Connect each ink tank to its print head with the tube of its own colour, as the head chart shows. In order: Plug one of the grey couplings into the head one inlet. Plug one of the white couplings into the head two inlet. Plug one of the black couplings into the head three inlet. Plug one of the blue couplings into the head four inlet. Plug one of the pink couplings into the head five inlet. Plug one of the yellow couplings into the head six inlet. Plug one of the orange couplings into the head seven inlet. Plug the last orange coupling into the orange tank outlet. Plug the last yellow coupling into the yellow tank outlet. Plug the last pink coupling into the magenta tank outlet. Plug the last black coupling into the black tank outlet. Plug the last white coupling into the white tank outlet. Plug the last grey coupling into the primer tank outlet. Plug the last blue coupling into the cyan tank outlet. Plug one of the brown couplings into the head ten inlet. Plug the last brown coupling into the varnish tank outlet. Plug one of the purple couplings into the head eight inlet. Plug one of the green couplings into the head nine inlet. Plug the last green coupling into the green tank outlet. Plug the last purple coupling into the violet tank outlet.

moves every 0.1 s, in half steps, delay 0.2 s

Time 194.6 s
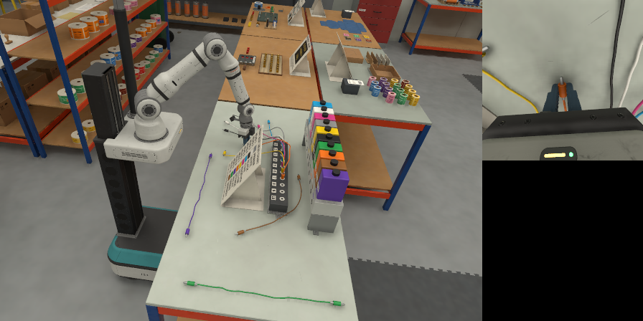C538 R525762620510599495547499588014e478620609

hold
R500500500500500500515
R500500500500500500513
hold
hold
hold
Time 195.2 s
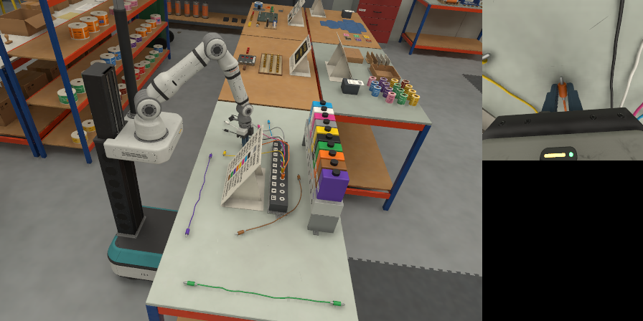C538 R524762620510599496547499588025e478620610

hold
hold
hold
R500496500
R500494498500502502500
R498494498504502510500
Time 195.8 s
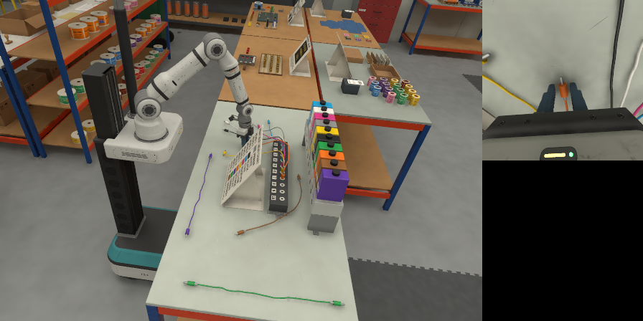C538 R524762620510599496547499588027e478620610

R500496500508500518500
R502498500512500522500
R500500500514500526500
R498498500516500528500
R500496500516500528500
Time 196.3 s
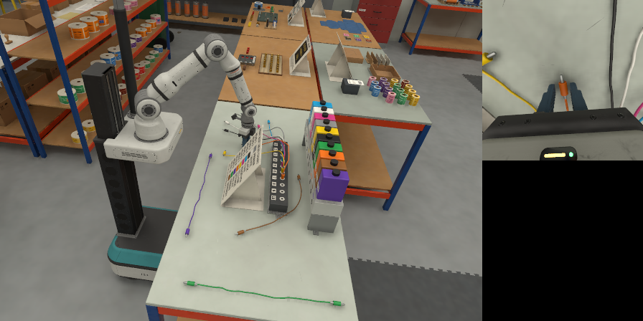C538 R524761620496600502548500588027e481622606

R500496500514500526500
R500496500514500526500
R498496500516500528500
R500496500516500528500
R500496500512500524500
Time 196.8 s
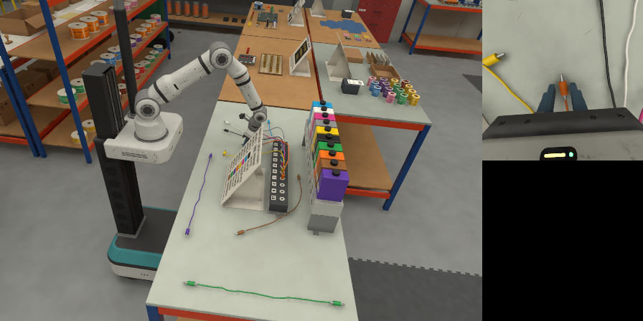C538 R524760620472595516548499588027e488630600

R500496500508500518500
hold
R498500498502500502500
hold
hold
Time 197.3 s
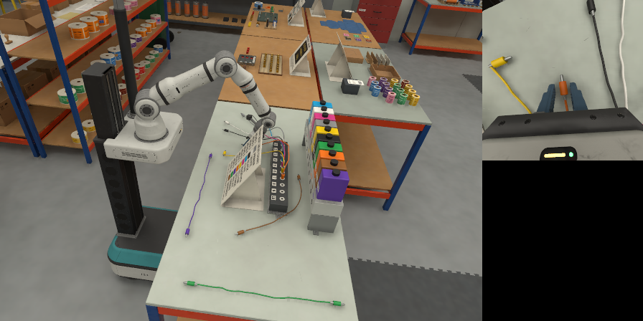C538 R524759620457587524548499588027e492635598

R502504502500496502500
R502508502498492502500
R502510502498490500500
R500510502500492500500
hold
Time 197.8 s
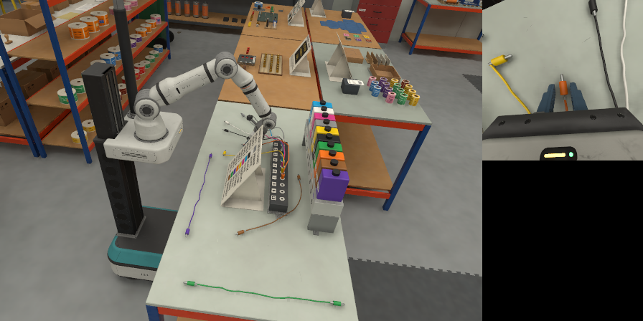C538 R524760620456587522545500589027e492637599

hold
R500502500500500500473
hold
hold
hold
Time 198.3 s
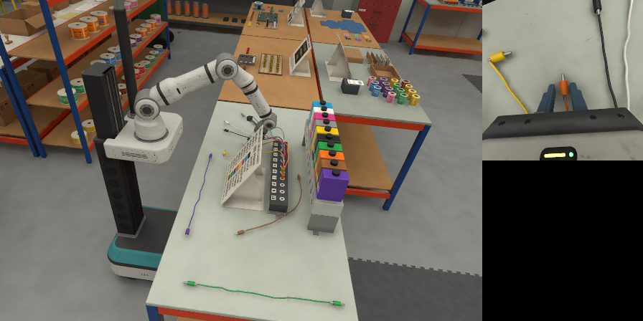C538 R524761620455587521542500591020e493638599

R500502502
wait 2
R500492502
R498478502498502498500
R498454500498502496500
R500434500498504496500
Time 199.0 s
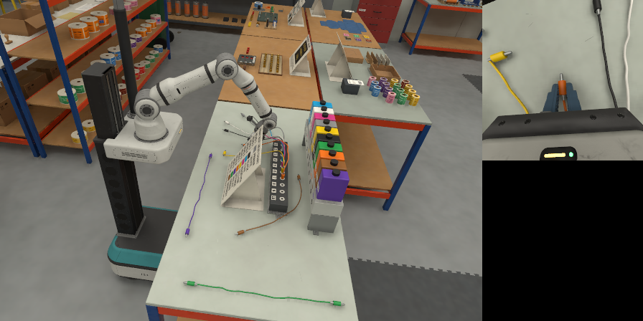C538 R524760620455587521543500590013e492636599

R502424502496510494500
R504426504494514494500
R510436504494520492500
R516448502492526492500
R518458500490530492500
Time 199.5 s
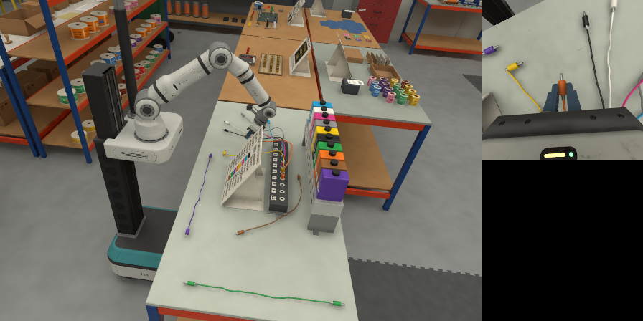C538 R525743621462590521550501586013e483622598

R520464502490532492500
R520466504490532490500
R520464502490532490500
R520464500490532490500
R520464500488532490500
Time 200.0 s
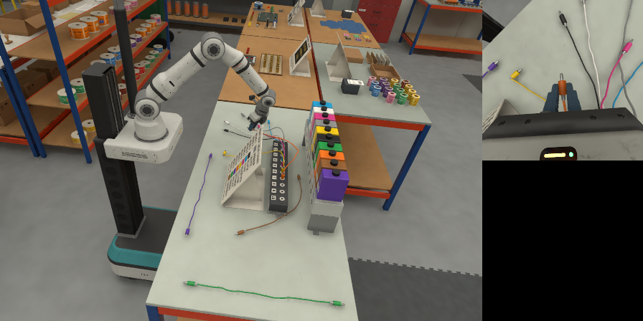C538 R530732621476595522573503568013e475613597

R520464500488532490500
R520464500490532490500
R522466498490534492500
R522468498490534494500
R526476496492534494500
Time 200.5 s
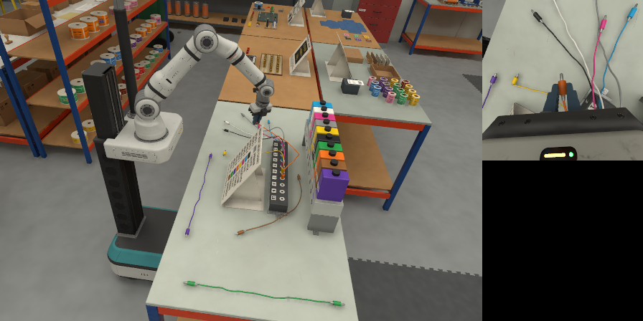C538 R535723621490598518589501545013e469608597

R528484494494534496500
R532490488494534498500
R534494488496534500500
R532494488496536502500
R532494486496536502500
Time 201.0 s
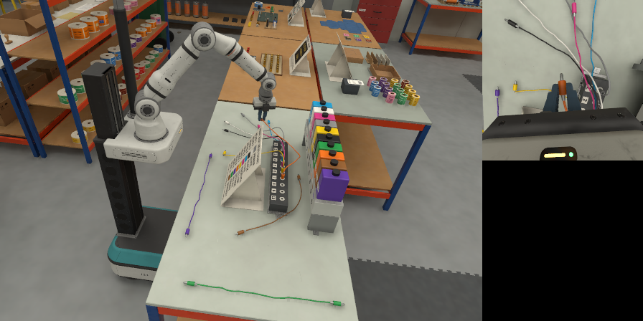C538 R544717619499599512599500511013e469608597

R532494486496536500500
R532496486498536500500
R532496486498536500500
R532494486496534500500
R532494486496534500500
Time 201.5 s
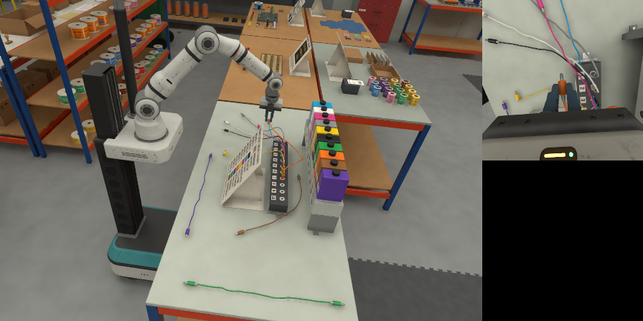C538 R552716615501600509597501477013e473611596

R532496486496536500500
R532496488496536500500
R532496488496534500500
R530496486496534500500
R528494484498534500500
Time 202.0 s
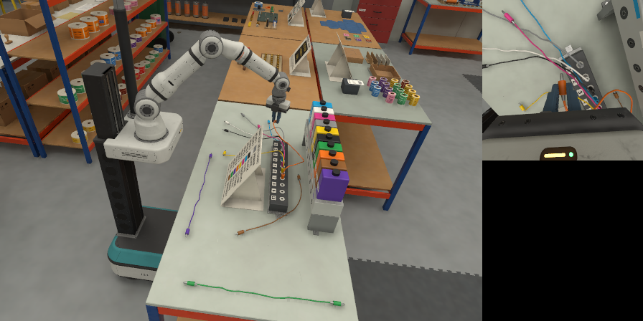C538 R561715611503600505585500447013e477615596

R528496478498534500500
R528500472500536498500
R526502466500536496500
R524504460500534496500
R522504456502534496500
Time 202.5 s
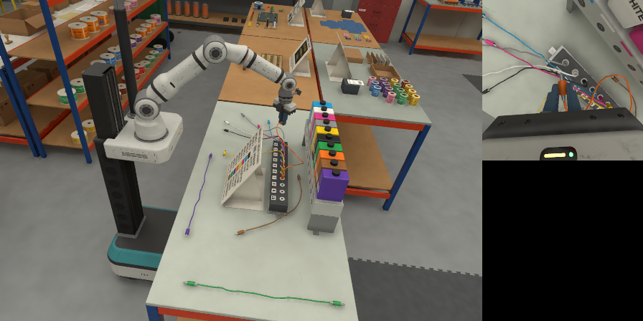C538 R569714605505600502562499422013e481619594

R524504454502536496500
R522502452502536496500
R522504454502534494500
R522504454502534494500
R522504452500536496500
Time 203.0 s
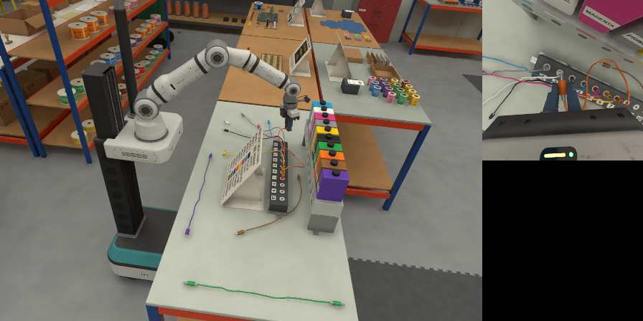C538 R574715594508600502536499407013e483621589

R522504450500536496500
R520506448502532494500
R516506440502526494500
R512506428500522494500
R507508418500516494500
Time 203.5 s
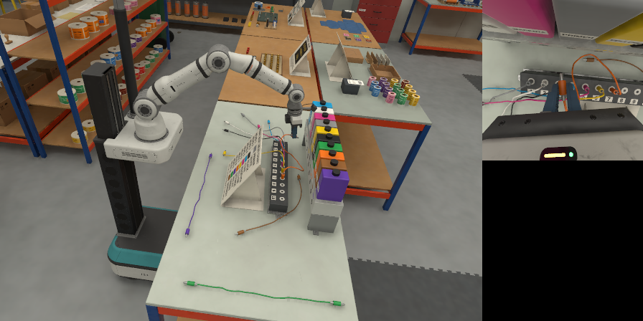C538 R580717579514599500502499400013e485625582

R503508412500512494500
R499510406500508494500
R497510406498506494500
R495508406498506494500
R493506408500504494500
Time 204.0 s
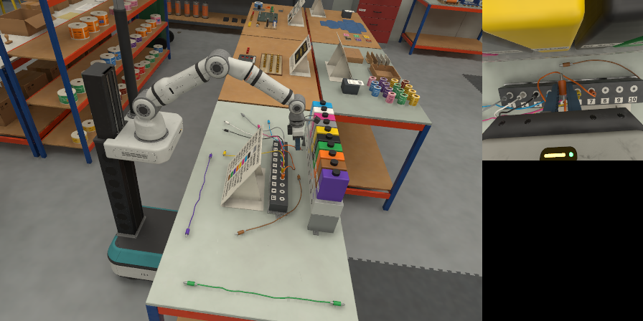C538 R581719556519598498490500401013e485626570

R493504410500502494500
R493504412498500494500
R493508418498500494500
R495512424498500492500
R498518438498500486500
